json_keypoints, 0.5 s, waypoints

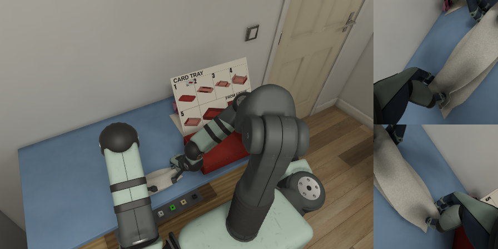R 473 -42 14, 3 0 -100, 99 11 3, 17, tips 12 27 104, 18 56 105, 4 57 105, -11 55 103. L 474 154 14, 3 0 -100, -99 10 -3, 18, tips 13 -26 104, 18 -57 105, 3 -57 105, -10 -55 102. Base. Camera -87 206 911, 62 -33 -71, -47 -88 0
{"right": {"points": [469.3, -42.4, 134.3, 454.3, -44.1, 13.8, 491.4, -40.1, 15.0], "thumb": [12.5, 26.6, 103.7], "index": [17.6, 55.8, 105.1], "middle": [3.7, 57.2, 104.9], "ring": [-10.7, 54.9, 102.6]}, "left": {"points": [470.4, 154.0, 134.4, 455.0, 156.2, 13.9, 493.1, 152.2, 15.1], "thumb": [12.7, -26.0, 103.9], "index": [17.6, -56.5, 105.3], "middle": [3.4, -57.3, 105.0], "ring": [-10.3, -55.0, 102.4]}, "base": [0.0, 0.0, 0.000]}

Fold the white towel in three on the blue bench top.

{"right": {"points": [469.0, -42.7, 131.2, 461.9, -43.6, 11.0, 481.8, -41.5, 11.5], "thumb": [14.4, 45.6, 96.7], "index": [17.6, 43.8, 101.1], "middle": [3.7, 49.8, 103.2], "ring": [-10.7, 51.7, 102.6]}, "left": {"points": [469.7, 154.6, 131.4, 462.8, 155.8, 11.2, 483.2, 153.7, 11.7], "thumb": [15.0, -47.8, 96.5], "index": [17.0, -43.2, 101.1], "middle": [3.3, -49.2, 102.7], "ring": [-10.3, -50.8, 102.2]}, "base": [0.1, 0.0, 0.000]}
